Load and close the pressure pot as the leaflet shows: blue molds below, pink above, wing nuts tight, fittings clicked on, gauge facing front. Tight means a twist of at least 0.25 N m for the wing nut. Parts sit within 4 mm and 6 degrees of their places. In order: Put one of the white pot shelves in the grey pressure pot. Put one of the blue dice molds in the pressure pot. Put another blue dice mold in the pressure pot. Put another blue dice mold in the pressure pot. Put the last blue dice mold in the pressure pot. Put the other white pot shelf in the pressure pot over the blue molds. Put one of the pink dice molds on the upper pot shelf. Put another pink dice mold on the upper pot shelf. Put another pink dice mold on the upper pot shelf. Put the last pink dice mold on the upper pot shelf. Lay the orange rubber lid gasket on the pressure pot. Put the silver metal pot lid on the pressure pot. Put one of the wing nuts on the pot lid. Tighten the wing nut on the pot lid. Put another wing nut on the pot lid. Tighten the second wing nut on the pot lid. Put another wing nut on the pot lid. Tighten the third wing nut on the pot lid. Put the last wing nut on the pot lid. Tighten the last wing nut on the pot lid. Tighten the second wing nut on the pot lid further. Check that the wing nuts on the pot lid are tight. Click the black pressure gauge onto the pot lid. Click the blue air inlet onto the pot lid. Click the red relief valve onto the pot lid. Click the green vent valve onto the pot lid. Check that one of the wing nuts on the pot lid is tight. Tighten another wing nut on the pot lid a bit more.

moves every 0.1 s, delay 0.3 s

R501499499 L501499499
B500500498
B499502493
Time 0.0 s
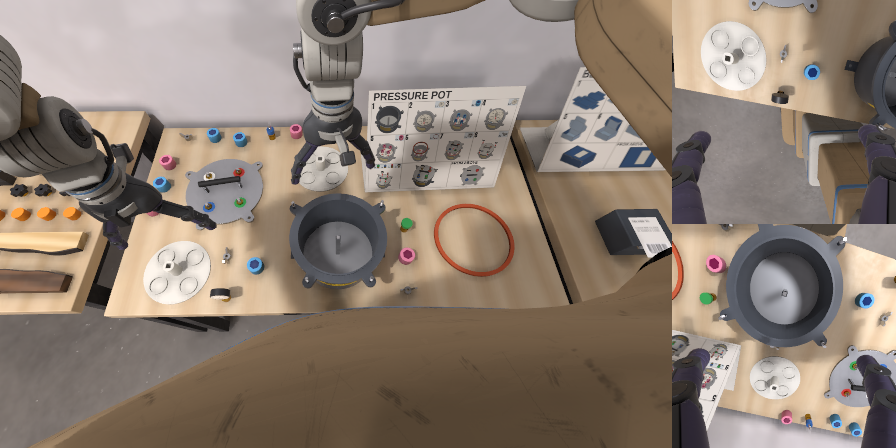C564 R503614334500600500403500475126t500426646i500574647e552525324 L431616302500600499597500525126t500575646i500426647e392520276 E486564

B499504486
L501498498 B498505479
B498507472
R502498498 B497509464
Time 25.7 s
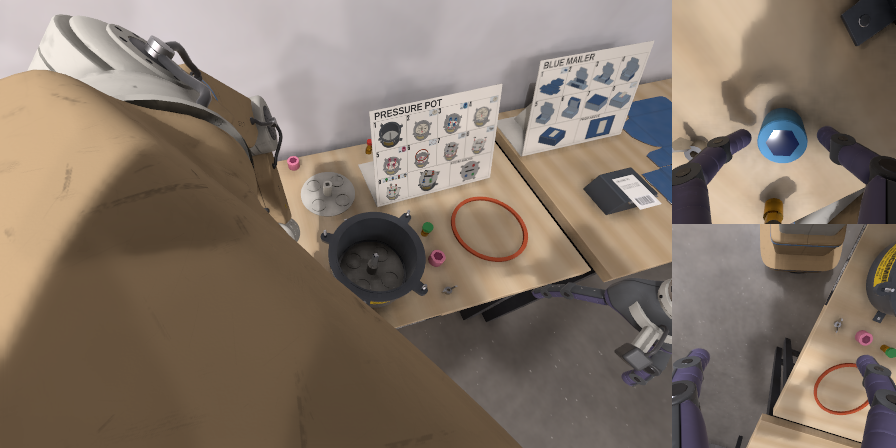C560 R596615270500600500443500582126t500426646i500574647e604527221 L477695302500600499595500469058t500537646i500463647e465586346 E555560

Lt500495500i500505500
Lt500495500i500505500
Lt500495500i500505500
Lt500495500i500505500
Lt500495500i500506500
Lt500495500i500506500
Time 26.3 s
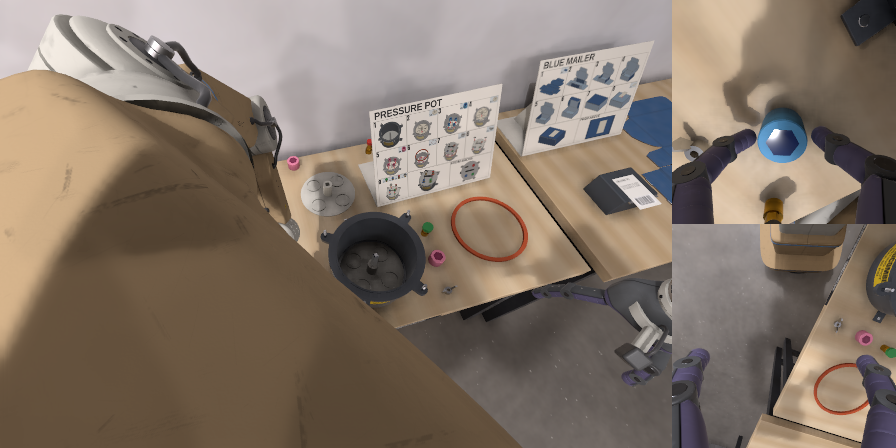C560 R596615270500600500443500582126t500426646i500574647e604527221 L477695302500600499595500469045t500531646i500469647e465586346 E555560

Lt500497499i500506498
Lt500491497i500515495
Lt500485495i500524491
Lt500483495i500524492
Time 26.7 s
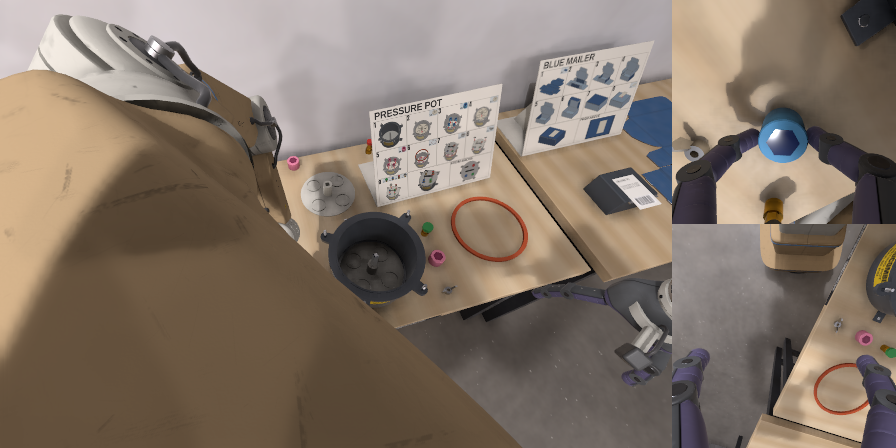C560 R596615270500600500443500582126t500426646i500574647e604527221 L477695302500600499595500469039t500527646i500472647e465586346 E555560

Li500524492
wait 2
L499493499
L499486498
L500478498
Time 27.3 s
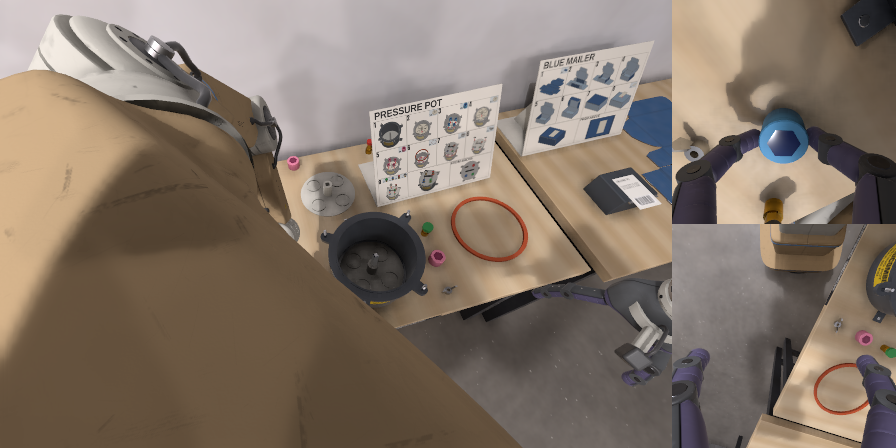C560 R596615270500600500443500582126t500426646i500574647e604527221 L477695302500600499595500469036t500526646i500474646e465586346 E555560

L500471499
L501463499500501500500
L502457500
L501453500500501500500
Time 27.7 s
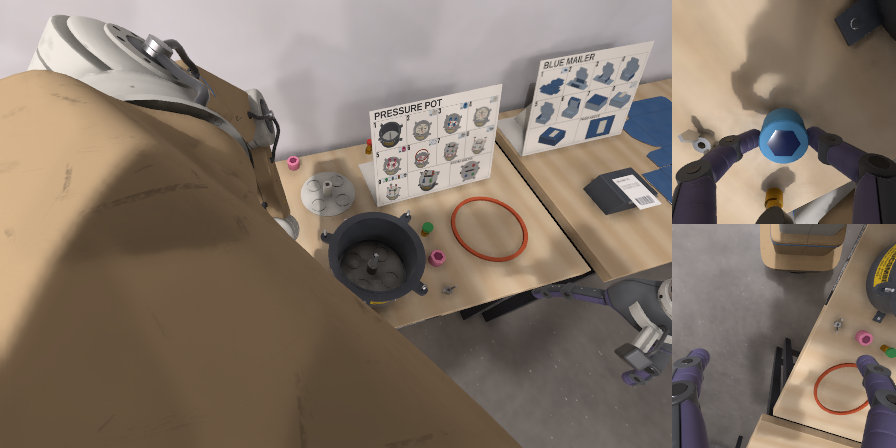C560 R596615270500600500443500582126t500426646i500574647e604527221 L477689302500600499595500469036t500526646i500474646e464584348 E555560

L500452499
L504453500500502501500e528487508
L510457503501503501500e549488505
L524470508501504501500e555486502
